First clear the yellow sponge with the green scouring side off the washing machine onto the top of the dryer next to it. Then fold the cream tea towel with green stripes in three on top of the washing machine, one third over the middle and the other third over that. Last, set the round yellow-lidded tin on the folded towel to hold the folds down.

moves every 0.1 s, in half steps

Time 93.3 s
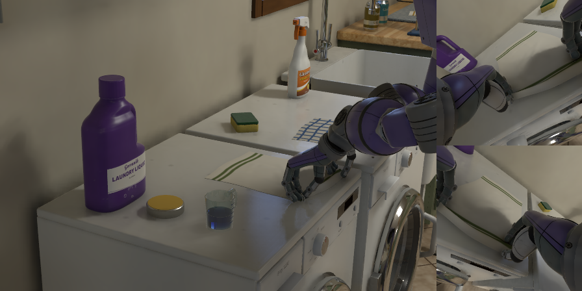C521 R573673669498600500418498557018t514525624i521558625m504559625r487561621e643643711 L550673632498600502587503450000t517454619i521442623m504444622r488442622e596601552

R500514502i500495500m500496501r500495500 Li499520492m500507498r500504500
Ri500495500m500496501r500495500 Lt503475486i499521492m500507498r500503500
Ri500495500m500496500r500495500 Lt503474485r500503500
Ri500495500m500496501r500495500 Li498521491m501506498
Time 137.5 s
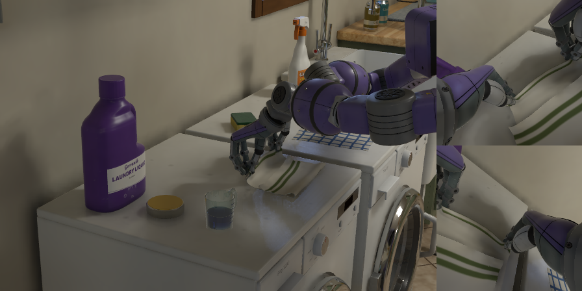C521 R537667693498600501411498546000t515544624i522553626m504551626r488547622e614636732 L518666656498600501587502451000t516459626i522448626m505450625r487453621e583609582

R503486495500498500500 L505480495500496500500
R506474489500494500500 L512464488500492500500
R513474483 L519466480
R523486481 L528482478
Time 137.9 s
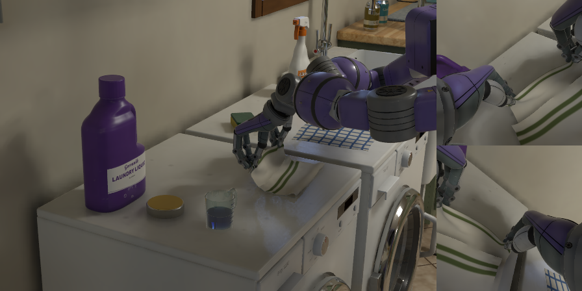C521 R539663691498600501410498544000t515544624i522553626m504551626r488547622e613635732 L521661653498600501589502454000t516459626i522448626m505450625r487453621e583606577

R535494481 L541492478
R543498481 L549496478
R543502481497500494500 L551504478
R537508483494500489500 L547510479
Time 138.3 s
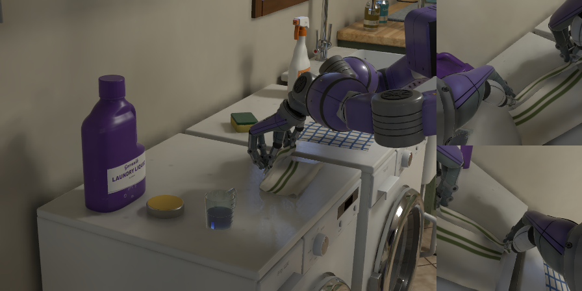C521 R547662687499600500410499544000t515544624i522553626m504550626r488547622e615636732 L530660649497600501589503454000t516459626i522448626m505450625r487453621e583606568

R530516486493500485500 L541520480500498498500
R526522487493500483500 L535526483
R522524490493500487500m501486492e506504499 L528528488
R517524493497500493500 L520530490
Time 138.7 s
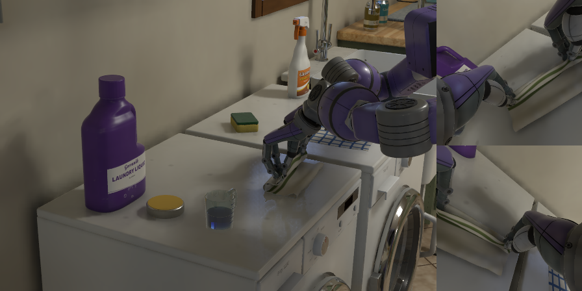C521 R553666684509599495411511544000t515544624i522553626m504550626r488547622e617638732 L537665645498600501589502455000t516459626i522448626m505450625r487453621e584609562

R511524496 L513530495
R507524497 L507530497
R504516497 L506520497
L502508498
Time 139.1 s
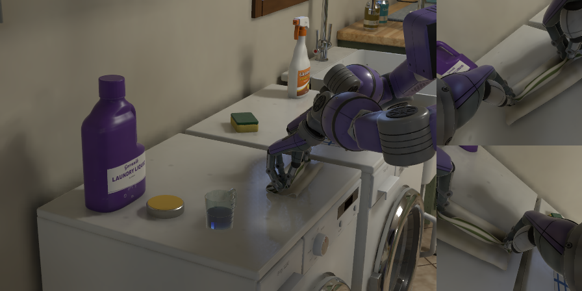C521 R555670684510599495411512543000t515544624i522553626m504550626r488547622e619639731 L539670645498600501589502455000t516459626i522448626m505450625r487453621e585612561

hold
hold
hold
R494492503 L493492503
R487484507501500504500 L487484507
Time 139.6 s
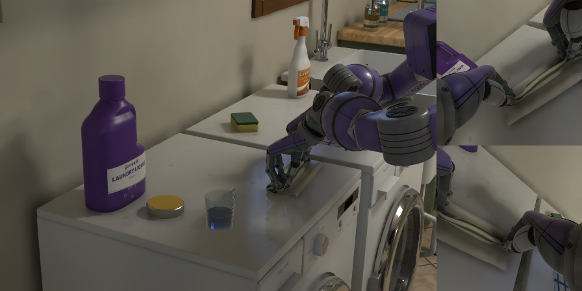C521 R554669684510599495411511543000t515544624i522553626m504550626r488547622e619639731 L539669645498600501589502455000t516459626i522448626m505450625r487453621e585611562

R483484509503500506500 L482484510
R483492507504500509500 L482492510e498502513
R485498507506500511500 L480498510e501512514
R489502504506500511500 L483502507e503518514
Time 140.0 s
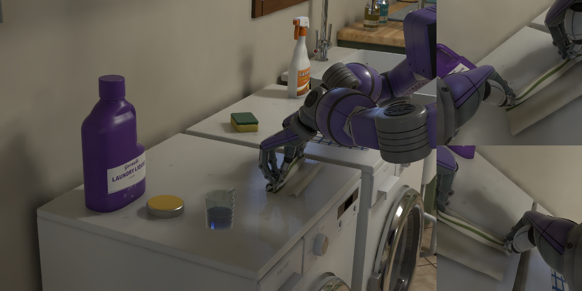C521 R550668686504600498410504544000t515544624i522553626m504550626r488547622e618638732 L535668647499600501589502455000t516459626i522448626m505450625r487453621e585611564

R496508501504500509500 L491508504e505520507
R502514500503500506500 L500514500e506522501
R504512499 L502512500
R502504500500500502500 L502506500
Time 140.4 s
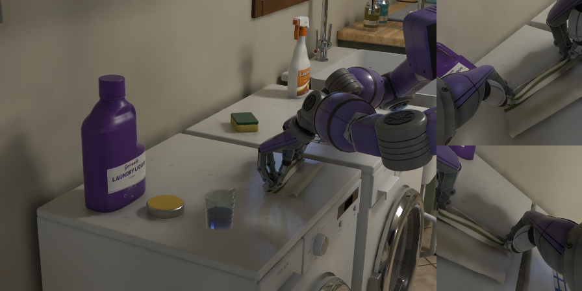C521 R550670686500600500410500544000t515544624i522553626m504550626r488547622e620638732 L534670647498600501589502455000t516459626i522448626m505450625r487453621e585615565

hold
R500500500
hold
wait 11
R502500498499500496500t505536479i497474487m501488493r500501500 L502500500500500498500t505459477i497523488m500511493r500499501
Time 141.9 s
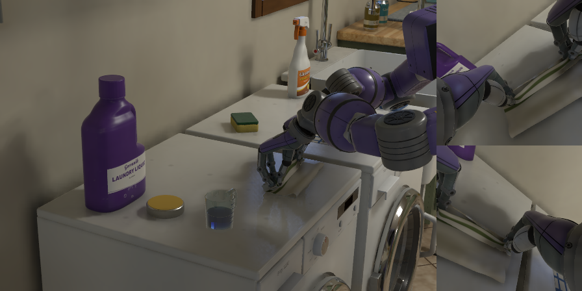C521 R550670686500600500410500544000t515544624i522553626m504550626r488547622e620638732 L534670647498600501589502455000t516459626i522448626m505450626r487452621e586615565

R506500497497500493500t503517491i498489495m500500497r499509501 L506500497497500496500t502478489i498509495m499500497r499491501
R507500497497500493500t501492499i500510500m501512499r499517501 L507500497497500494500t500505498i499491499m498487500r500486501
R507500497497500493500t501480501i500516500m501517501r498523501 L507500497497500493500t499517499i499483500m498483500r500484500
R506500497497500493500t501477501i500520499m501517500r501514500 L507500497497500493500t500521500i500483500m499483501r501490499
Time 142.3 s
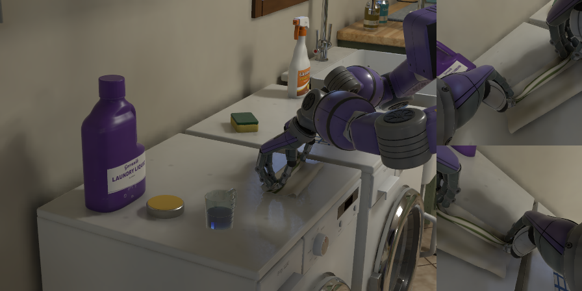C521 R552670685505600498410506544017t515532624i521565626m503563626r486567623e619639732 L536670646503600498589497455017t515468624i521436626m504436625r487437622e585614566

R506500497497500493500t500485501i500510499m501511500r501507499 L507500497497500493500t500515500i500489500m500490500r501490499
R506500497497500493500t500495500i500502499m501504500 L507500497497500494500t500505500i500497499m500496500r500494500
R506498497497500494500 L506498497497500494500i500501500
R506498497497500494500t500501500 L506498497497502493500t500499500m500501500
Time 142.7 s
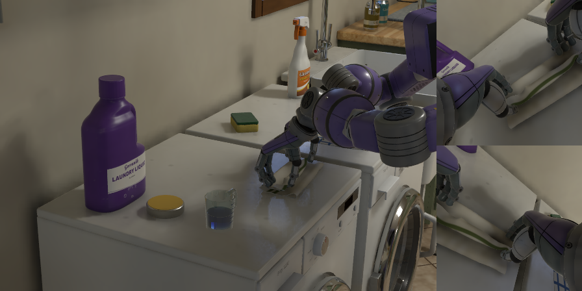C521 R553670684510599495411511543032t515523624i521570625m504570625r487570622e618639731 L537670645507600496589492455033t515477624i521430625m504429625r487430622e585614566

R507498497497500494500 L506498497497500493500t500499500
R509498496497500493500 L507498495497500494500
R511498496494500491500 L511498494497500496500
R513498493494500489500e493492503 L515500491497500496500
